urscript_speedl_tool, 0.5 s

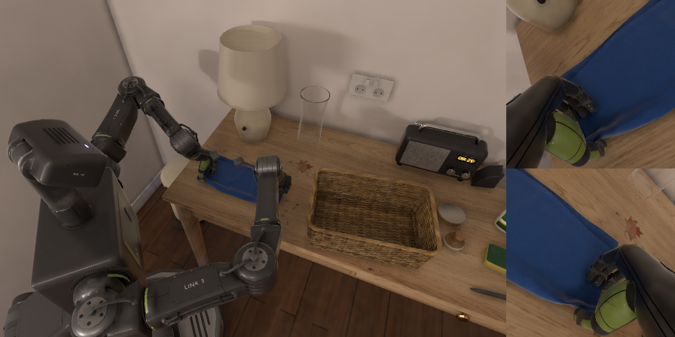R 41 830 639, -8 98 -18, 39 20 90, 42, tips 15 18 124, 21 75 125, 4 75 125, -12 74 122, -28 76 110. L -188 831 740, -9 98 -18, -43 -20 -88, 42, tips 15 -18 124, 21 -75 125, 4 -75 125, -13 -75 122, -27 -77 110. Camera 863, -2 73 68, 100 3 0

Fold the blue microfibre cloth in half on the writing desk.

speedl(in_tool([0.000, -0.002, -0.010, 0.00, 0.00, 0.00]), a=5) # right
rq_move(145) # right
set_thumb([0.000, 0.000, 0.000]) # right
set_index([0.000, 0.000, 0.000]) # right
set_middle([0.000, 0.000, 0.000]) # right
set_ring([0.000, 0.000, 0.000]) # right
set_little([0.000, 0.000, 0.000]) # right
speedl(in_tool([0.000, 0.003, -0.010, 0.00, 0.00, 0.00]), a=5) # left
rq_move(149) # left
set_thumb([0.000, -0.003, 0.000]) # left
set_index([0.000, 0.000, 0.000]) # left
set_middle([0.000, 0.002, 0.000]) # left
set_ring([0.000, 0.000, 0.000]) # left
set_little([0.000, 0.000, 0.000]) # left
